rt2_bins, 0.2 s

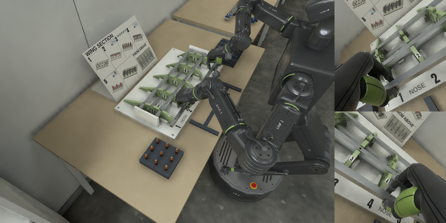R 403 -8 120, 0 -1 -100, 99 -11 1, 1, tips 15 35 124, 18 58 126, 6 45 63, -10 43 56, -22 42 50. L 435 299 119, 0 0 -100, -100 10 0, 1, tips 16 -36 124, 16 -59 125, 6 -44 63, -10 -43 56, -22 -42 51. Base. Camera 239 909 884, 26 -56 -78, -90 -43 0

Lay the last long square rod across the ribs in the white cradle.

0 128 128 128 128 128 128 255 129 128 128 128 130 130 128 128 128 128 128 128 128 128 128 128 128 128 128 128 128 255 128 128 128 128 128 128 128 128 128 128 128 128 128 128 128 128 128 128
